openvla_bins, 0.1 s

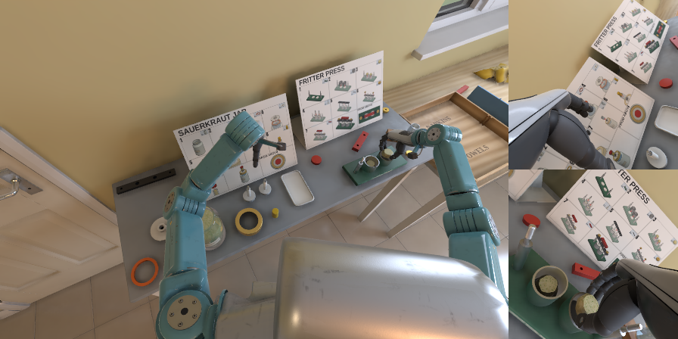R 525 -69 935, 5 54 84, -40 -76 51, 34, tips 16 22 124, 22 70 126, 4 71 125. L 7 -67 749, 3 54 84, -5 84 -54, 96, tips 15 12 123, 21 -106 124, 4 -106 125. Base. Camera 846, -4 -54 -84

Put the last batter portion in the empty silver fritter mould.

128 128 128 128 128 128 52 127 124 129 129 130 129 128 130 128 128 128 128 128 128 128 255 128 128 128 128 128 128 128 128 128 128 128 128
